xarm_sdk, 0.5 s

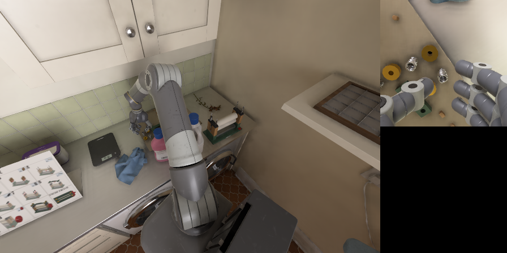R 671 -174 74, 7 6 -100, 77 63 9, 27, tips 0 -26 176, 30 24 178, 0 24 178, -30 24 178. Base. Head -49 49. Camera -9 99 861, 43 -49 -76, -75 -66 0
arm.set_servo_cartesian([670.7, -174.5, 73.7, 175.0, -0.2, 129.4])
arm.set_gripper_position(151)
arm.move_thumb(0.0, -26.0, 175.7)
arm.move_index(30.3, 23.6, 178.2)
arm.move_middle(0.0, 24.3, 178.3)
arm.move_ring(-30.3, 23.8, 178.2)
base.move(0.0, 0.0, 0.0)
head.move(-48.7, 49.3)

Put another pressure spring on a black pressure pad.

arm.set_servo_cartesian([671.0, -176.6, 41.8, 174.9, -0.1, 131.8])
arm.move_thumb(0.0, -25.4, 175.5)
arm.move_index(30.3, 23.2, 177.5)
arm.move_middle(0.0, 24.6, 178.1)
arm.move_ring(-30.3, 23.4, 178.1)
head.move(-48.5, 49.3)
